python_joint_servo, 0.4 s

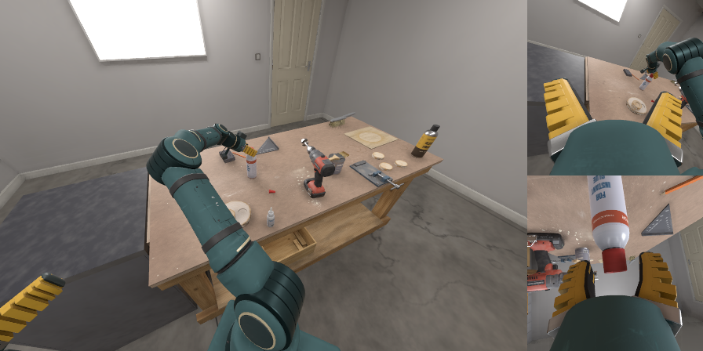R joints 9 55 -78 75 -1 42 75, 361 -765 1081, -41 -63 -66, 84 -55 0, 60. L joints -19 8 -4 141 121 49 33, 436 -40 1239, 47 -88 -7, -85 -47 25, 87. Torso joints 149. Camera 39 -81 1555, 26 -71 -65, -94 -34 0
right.servo_j([0.161, 0.960, -1.363, 1.305, -0.017, 0.742, 1.301])
right.gripper.move(0.060)
left.servo_j([-0.339, 0.146, -0.063, 2.454, 2.112, 0.856, 0.577])
left.gripper.move(0.087)
torso.move(0.149)

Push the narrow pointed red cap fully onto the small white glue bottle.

right.servo_j([-0.020, 0.728, -1.423, 1.499, -0.006, 0.737, 1.263])
right.gripper.move(0.054)
left.servo_j([-0.340, 0.146, -0.062, 2.455, 2.115, 0.854, 0.575])
